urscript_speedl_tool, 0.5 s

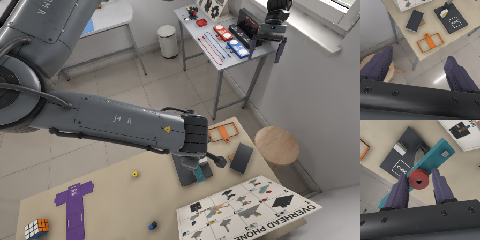R -8 584 170, 0 100 0, -31 0 -95, 42. L 303 483 568, -24 69 -69, -94 0 33, 94. Base. Camera 818, -9 86 51, 100 10 0

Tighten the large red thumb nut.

speedl(in_tool([0.000, -0.001, 0.000, -0.01, -0.01, -1.99]), a=5) # right
rq_move(140) # right
speedl(in_tool([0.000, 0.000, 0.000, 0.00, 0.00, 0.00]), a=5) # left
rq_move(0) # left
set_base([0.000, 0.000, 0.000])
